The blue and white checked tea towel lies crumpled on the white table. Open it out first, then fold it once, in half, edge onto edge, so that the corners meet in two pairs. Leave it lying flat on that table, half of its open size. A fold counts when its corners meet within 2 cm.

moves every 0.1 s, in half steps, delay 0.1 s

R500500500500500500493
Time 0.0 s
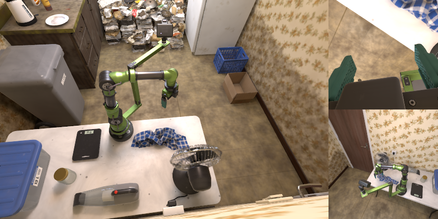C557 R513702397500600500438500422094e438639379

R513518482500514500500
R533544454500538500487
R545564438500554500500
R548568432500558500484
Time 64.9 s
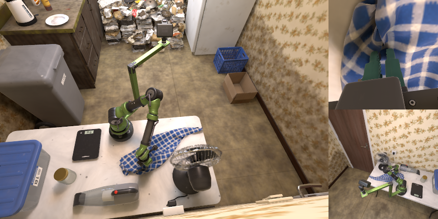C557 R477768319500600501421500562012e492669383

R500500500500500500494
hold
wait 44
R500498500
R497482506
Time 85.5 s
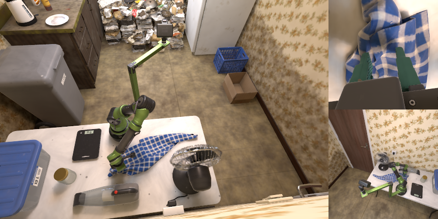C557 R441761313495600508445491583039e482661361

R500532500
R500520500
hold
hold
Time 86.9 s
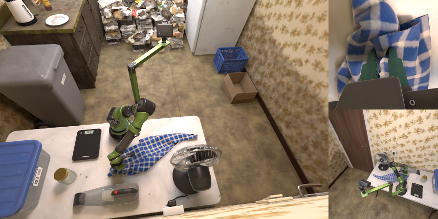C557 R439765315495600507444492583019e482661359

R500500500500500500491
R500500500500500500495
R500500500500500500495
hold
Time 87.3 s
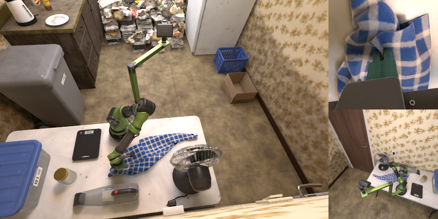C557 R439765315495600507444492583003e482661359

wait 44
R500496500
R504478503
R507458505e499488536
R509448505
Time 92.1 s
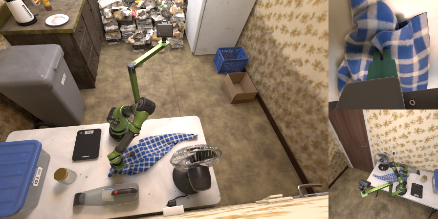C557 R440762316495600507444492583003e482660363

R510452503
R506470503
hold
hold
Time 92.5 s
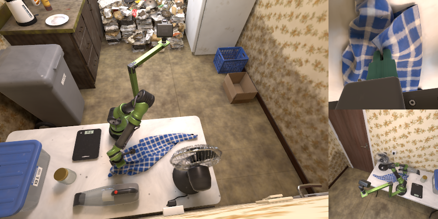C557 R441754317495600507444492583003e481658369

R500500500502500500500
hold
hold
hold
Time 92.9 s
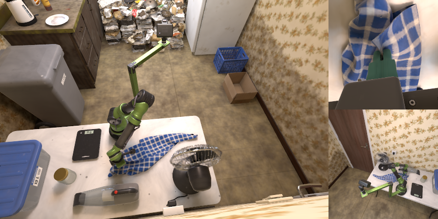C557 R441754317495600508445491583003e481658368

R523472509496496497500
R544442518495494495500
R554430521493492495500e495496598
R552430521493492495500e516522589
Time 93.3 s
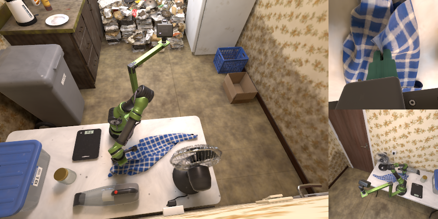C557 R447746319497600505442495581003e480656382

R554430516493492495500e532542573
R555430508491492493500e539550556
R559430496489492490500e537552537
R560432488486492488500e535550521
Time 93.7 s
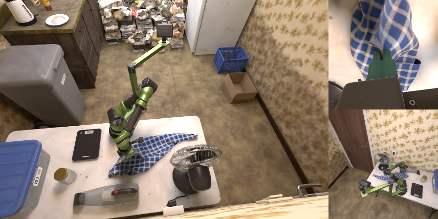C557 R458731322501600498437503578003e487666396

R561432482486492486500e533546509
R559436480486494486500e531540498
R538460487491496491500e519524495
hold
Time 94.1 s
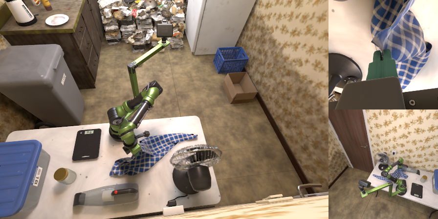C557 R471718318511599487434516574003e493674397

hold
hold
hold
hold
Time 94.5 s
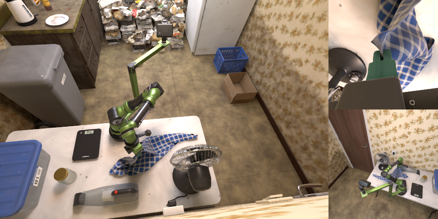C557 R471717318512599487434517573003e493674396

hold
hold
hold
hold
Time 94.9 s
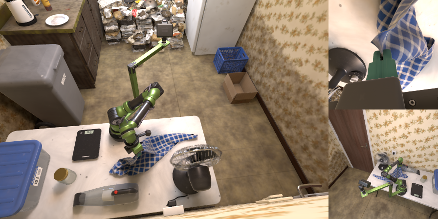C557 R471717318512599487434517573003e493674396

hold
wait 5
R503476521e500508516
R508450542498498498500e500514530
R513440550499496496500e504522531
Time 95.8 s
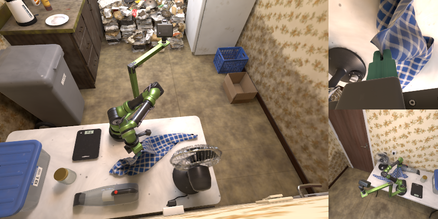C557 R471715319512599487434517573003e493675397

R511442552498496498500e509526519
R511442552498496498500e510526514
R510446548e507518507
R506466529500498498500e504508503
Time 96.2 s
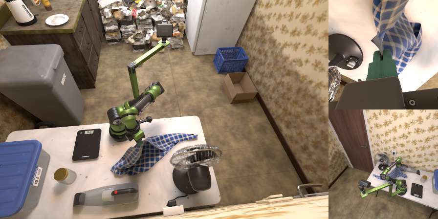C557 R474701332514598485433521571003e495681403

R503486510e500502500
hold
R500500500
hold
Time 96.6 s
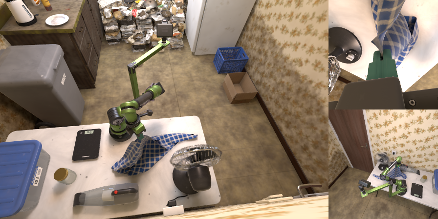C557 R475698334515598485432521571003e495681403

hold
hold
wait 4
R492506517500510518500e513532508
R481510534499518538500e524566513
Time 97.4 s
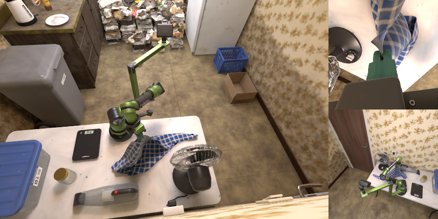C557 R474698334514598486433520571003e496684404

R478510541498522546500e526580514
R478510541498524546500e523580511
R478510543498524546500e517578508
R480508540498520542500e513572506
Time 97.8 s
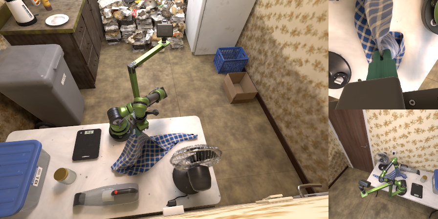C557 R470701343478596484442501582003e501701406

R489504525500512526500e506544503
R495500509501506510500
hold
R500500500
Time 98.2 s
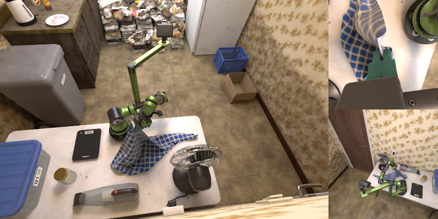C557 R468701347462591486449492586003e502707407

hold
hold
hold
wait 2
R507492463501488480500
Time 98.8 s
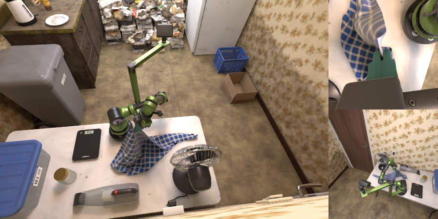C557 R468701347462591486449492586003e501707407

R514486425501476460500e506430444
R518484410501472450500e496410441
R522488410499472451500e487412448
R523494408493478461500e491436446
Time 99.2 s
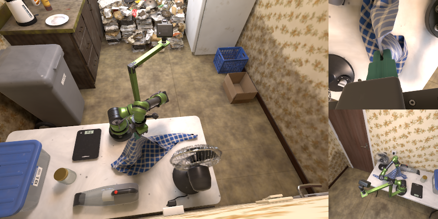C557 R471699333491598483436507577003e502695398

R521502406486486470500e497464445
R521510406483490474500e499480447
R522512412483492475500e498484455
R516508444488496484500e498490473
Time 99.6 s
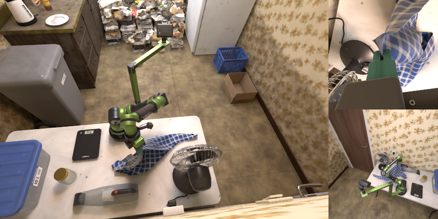C557 R476700311517595475433530567003e500683384

R507502479495498493500e499498490
hold
hold
R500500500498500500500
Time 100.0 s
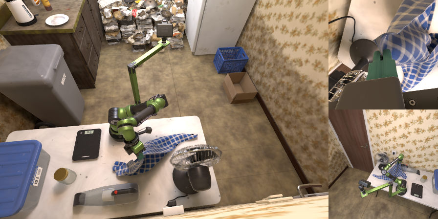C557 R477701309520594473433533566003e500683383

hold
hold
hold
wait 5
R515530480499498496500
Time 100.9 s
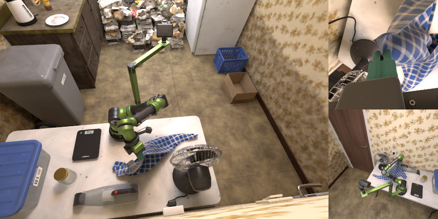C557 R477701309521594473433534566003e501683383

R530560458495498491500
R535572448495496491500
R533572448495496491500
R533572452493496491500
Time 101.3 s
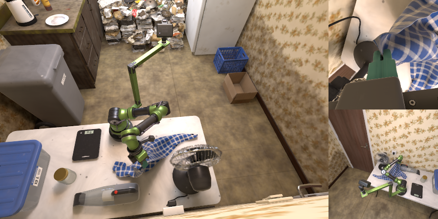C557 R483712300526592471433539564003e504692377

R532570458493496491500e513564478
R529568466
R524566471496498497500
R524564473496498497500
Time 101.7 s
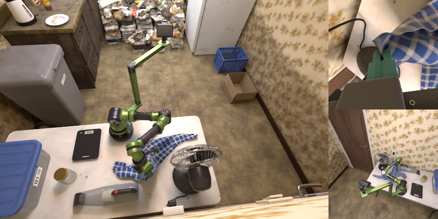C557 R490729291531590468434544560003e507710370

R524564475496498497500
R523564477498498498500
R521564477498498498500
R523564477496498497500e494550499
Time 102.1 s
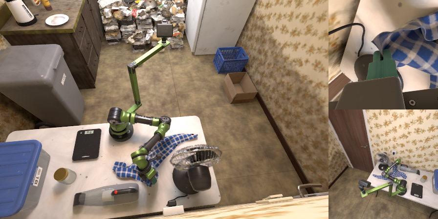C557 R495743286533589467434546559003e507725368

R523564477496498497500e497532508
R523564477496498497500e497522508
R521564477498498498500e497516506
R523564477498498498500e499508506
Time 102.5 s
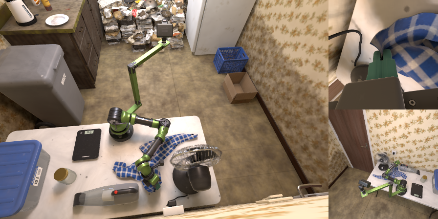C557 R499755281535587466433548557003e506730369

R523558479496498497500e499502506
R514536486e501500504
hold
hold
